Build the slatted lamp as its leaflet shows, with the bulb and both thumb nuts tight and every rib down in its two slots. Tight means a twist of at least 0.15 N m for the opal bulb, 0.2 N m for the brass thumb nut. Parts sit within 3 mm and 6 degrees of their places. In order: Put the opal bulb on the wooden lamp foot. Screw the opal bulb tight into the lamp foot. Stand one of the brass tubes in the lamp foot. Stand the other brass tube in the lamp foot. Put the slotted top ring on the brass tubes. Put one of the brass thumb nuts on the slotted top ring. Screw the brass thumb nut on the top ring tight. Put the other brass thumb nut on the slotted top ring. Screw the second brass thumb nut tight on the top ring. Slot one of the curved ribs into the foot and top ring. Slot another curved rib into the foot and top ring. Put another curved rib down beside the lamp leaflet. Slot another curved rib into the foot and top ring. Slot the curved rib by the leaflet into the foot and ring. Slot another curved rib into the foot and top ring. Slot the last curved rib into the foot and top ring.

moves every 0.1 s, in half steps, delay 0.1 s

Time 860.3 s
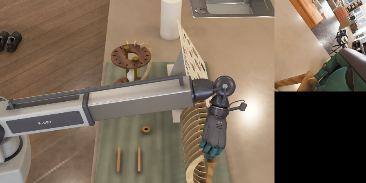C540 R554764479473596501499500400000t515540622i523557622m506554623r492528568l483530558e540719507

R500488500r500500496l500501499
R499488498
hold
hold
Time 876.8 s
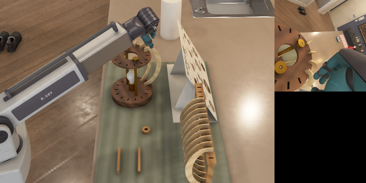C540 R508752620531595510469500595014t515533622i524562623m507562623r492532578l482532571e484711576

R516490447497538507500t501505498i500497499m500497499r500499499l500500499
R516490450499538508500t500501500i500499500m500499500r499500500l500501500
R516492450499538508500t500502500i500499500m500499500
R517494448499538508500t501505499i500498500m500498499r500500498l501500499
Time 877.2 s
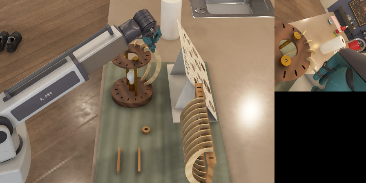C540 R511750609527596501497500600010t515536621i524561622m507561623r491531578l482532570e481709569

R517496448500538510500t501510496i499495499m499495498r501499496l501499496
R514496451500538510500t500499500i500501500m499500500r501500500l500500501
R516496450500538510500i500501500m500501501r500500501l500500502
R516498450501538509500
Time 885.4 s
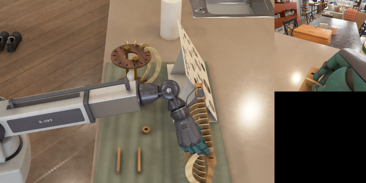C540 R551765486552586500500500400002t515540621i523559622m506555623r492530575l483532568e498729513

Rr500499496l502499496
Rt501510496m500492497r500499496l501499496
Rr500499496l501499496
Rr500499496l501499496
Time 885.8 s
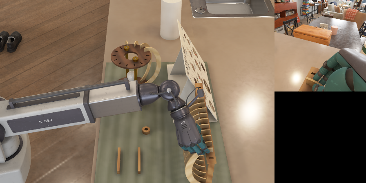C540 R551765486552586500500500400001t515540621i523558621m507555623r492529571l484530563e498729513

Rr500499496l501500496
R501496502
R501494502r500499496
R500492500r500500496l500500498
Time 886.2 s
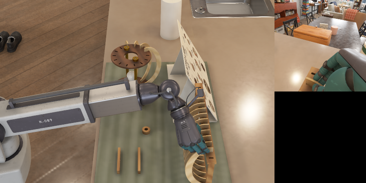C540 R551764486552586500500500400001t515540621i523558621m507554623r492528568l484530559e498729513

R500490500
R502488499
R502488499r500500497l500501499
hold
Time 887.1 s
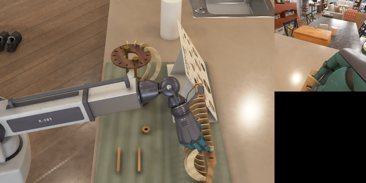C540 R551762486552586500500500400000t516541621i523559622m507554623r492528564l483531556e498726513

R502484499
R502474499
R502470499
R502472499
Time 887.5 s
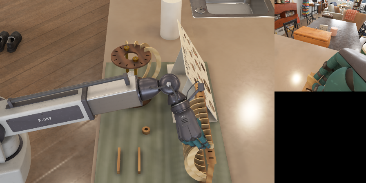C540 R551756486552586500500500400000t516541621i523559622m507554623r492528564l483531556e498722513

R503480500
hold
R500496500t499508497
hold
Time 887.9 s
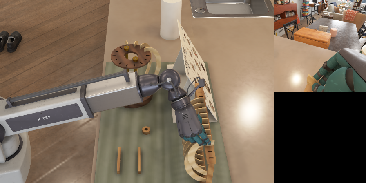C540 R551754486552586500500500400000t516541621i523559622m507554623r492528564l483531556e498720513

R502500499
hold
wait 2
R495498496t500513495i499495499m498491495r500501499
R489498491t500514494m498490495
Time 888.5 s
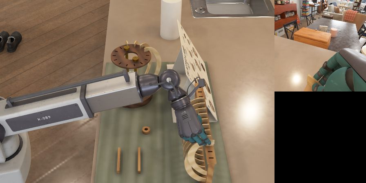C540 R551754486552586500500500400000t516541621i523559622m507554623r492528564l483531556e498720513

R479496488i499494498
R472494488t500515494m500489495
R461494491
R458494493
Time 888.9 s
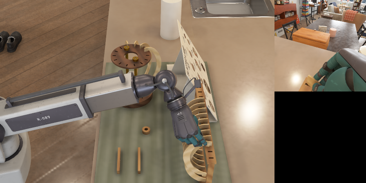C540 R546753483552585500500500400000t516541621i522558622m506553623r492529564l483531556e492719511

R460496496
R467498499
R480498499
hold
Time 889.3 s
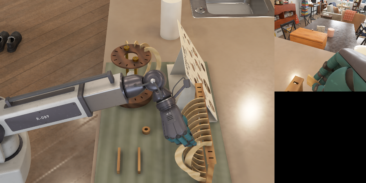C540 R538752483552585500500500400000t516541621i523558622m507553623r492529564l483531556e485719510

hold
hold
hold
R494502502
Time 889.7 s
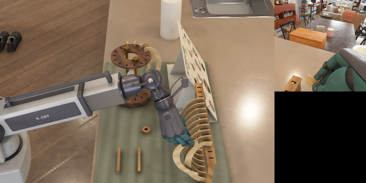C540 R537752483552586500500500400000t516541621i523558622m507553623r492529564l483531556e485719510

R486502500
R477500499497496502500
R475500496491488504500
R475500493485480506500
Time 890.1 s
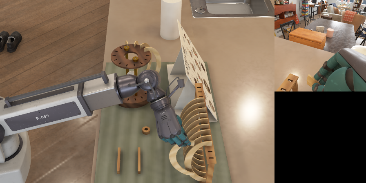C540 R533752483551586499504497400000t516541621i523558622m507553623r492529564l483531556e480720510

R480500492482476506500
R482498496485472506500
R484500502489468505500t499514494i500494498
R486500508493466505500
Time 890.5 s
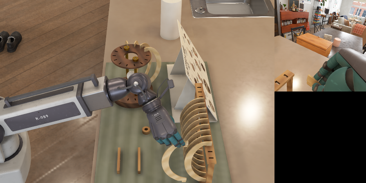C540 R528752482547588500524487404000t516541622i523558622m507553623r492529564l483531556e472721508

R488498514496466505500
R489496520499466506500
R493496525501466504500
R495498531501466504500
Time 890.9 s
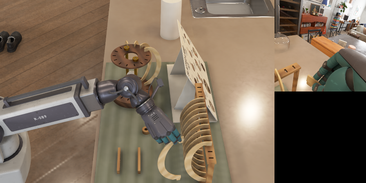C540 R526752486543590509547487413000t516541622i523558621m507553623r492529564l483531556e465720505

R495500538501466504500
R497500544501466504500
R498498548502464503500
R500498552502464503500
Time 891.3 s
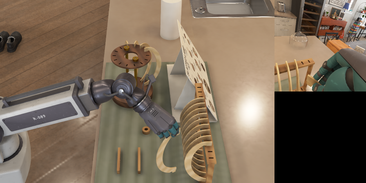C540 R524752495536591519568488428000t516541622i523558621m507553623r492529564l483531556e462720505

R498500556502466503500
R498500560502466503500
R500502562504466502500
R498502563504464502500
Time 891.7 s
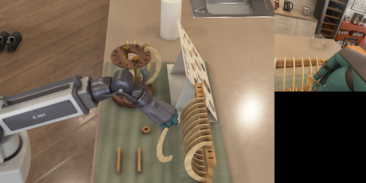C540 R524751508529591528584490446000t516541622i523557621m507553623r492529564l483531556e461719507

R496504564503464500500
R496502567503466500500
R494502568504466499500
R493502569503466498500
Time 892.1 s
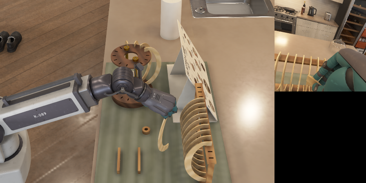C540 R522752522521591536595491469000t516541622i523557621m507553623r492529564l483531556e461719510

R491504570503466498500
R490504573503468498500
R489502574502468496500
R488502573502468496500
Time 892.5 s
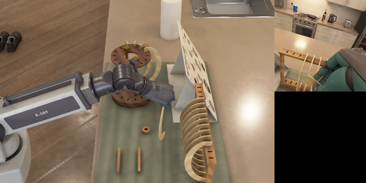C540 R519752538514590541599488492000t516541622i523557621m507553623r492529564l483531556e462721515

R488504573503468498500
R489504571503470498500
R488502570502470496500
R488502570503470498500
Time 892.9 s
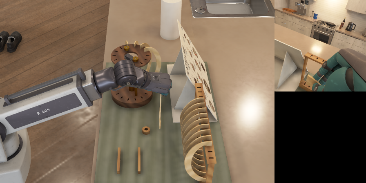C540 R516753553507590544598485514000t516541622i523557621m507553623r492529564l483531556e463722521

R488502570502470499500
R488504570502468499500
R487506568502468499500
R488508570503470500500
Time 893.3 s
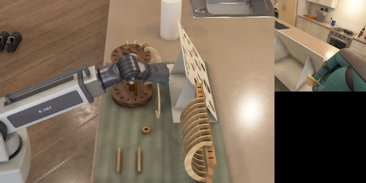C540 R513753569497589545591484538000t516541622i523557621m507553623r492529564l483531556e467722528

R488508573501468502500
R486508574501468502500
R487508571501468502500
R487510571501468502500
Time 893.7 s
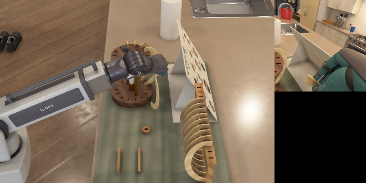C540 R510755583488589544582484555000t516541622i523557621m507553623r492529564l483531556e472723537

R488512570501468502500
R487514568500470503500
R485516565498472501500
R484516558500476500500
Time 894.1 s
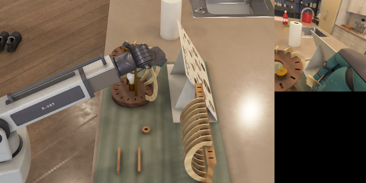C540 R506758599478590538566485573000t516541622i523557621m507553623r492529564l483531556e478725548

R485518548501482502500
R484518536501490502500
R486514525
R491508511
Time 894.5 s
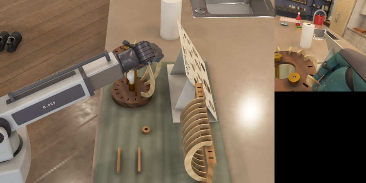C540 R502761606475589537561485577000t516541622i523557621m507553623r492529564l483531556e478728554

hold
hold
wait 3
R503498498
hold
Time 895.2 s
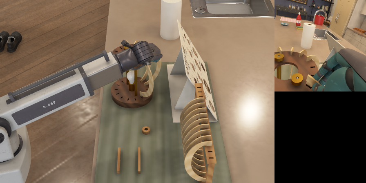C540 R502762606475589538562485577000t516541622i523557621m507553623r492529564l483531556e478728555

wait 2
R500502500
R498504501
R498504501
hold
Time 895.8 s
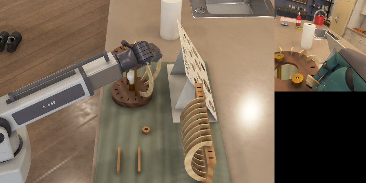C540 R502762607475589538562485577000t516541622i523557621m507553623r492529564l483531556e477729555

hold
Rt499513495i499494499
hold
hold
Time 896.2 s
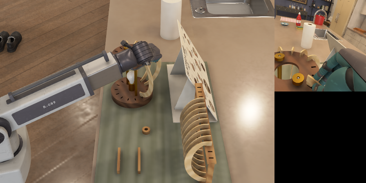C540 R501762607475589538562485577000t516541622i523557622m507553623r492529564l483531556e477729555

hold
hold
R503500498500504503500t500515494
R505500497498508504500
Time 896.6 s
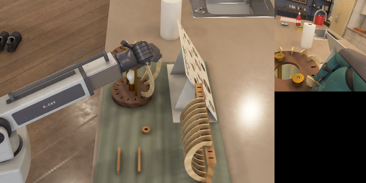C540 R502762607474589538563486577000t515540622i523556622m507553623r492529564l483531556e477729555

R505500497500508503500
hold
R502500499500500500500
hold
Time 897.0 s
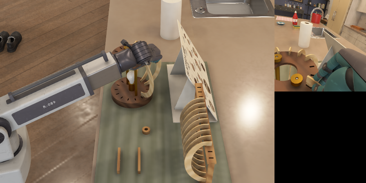C540 R502762607475589538565487575000t515540622i523556622m507553623r492529564l483531556e477728555

hold
hold
R502500499500502500500
R502502499500504500500
R500504497500506500500
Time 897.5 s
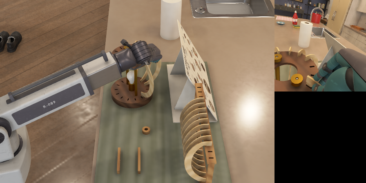C540 R502762607475589538566487574000t515540622i523556622m507553623r492529564l483531556e476729555

R500506497500506500500
R502506499500506500500
R503506498
R502500499500500500500
